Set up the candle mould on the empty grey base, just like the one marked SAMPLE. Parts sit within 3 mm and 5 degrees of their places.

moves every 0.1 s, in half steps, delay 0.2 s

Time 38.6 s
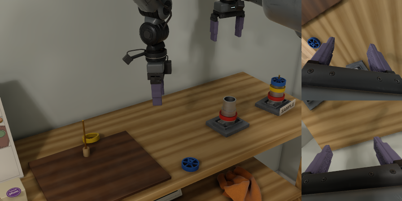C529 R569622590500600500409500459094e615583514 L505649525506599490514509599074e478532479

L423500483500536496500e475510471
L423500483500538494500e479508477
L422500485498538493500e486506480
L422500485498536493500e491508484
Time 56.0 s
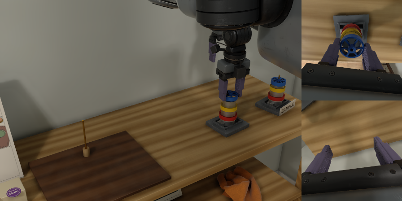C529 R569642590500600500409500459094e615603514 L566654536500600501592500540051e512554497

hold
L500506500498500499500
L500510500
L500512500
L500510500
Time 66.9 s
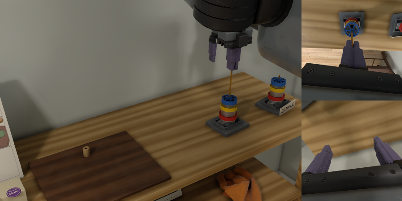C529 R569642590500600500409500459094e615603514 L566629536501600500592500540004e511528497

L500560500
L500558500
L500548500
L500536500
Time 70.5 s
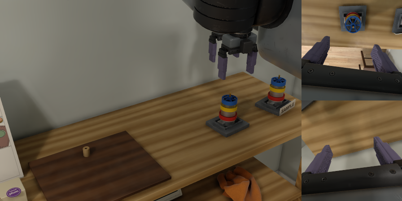C529 R569642590500600500409500459094e615603514 L568631531500600500592500540094e511530497

done
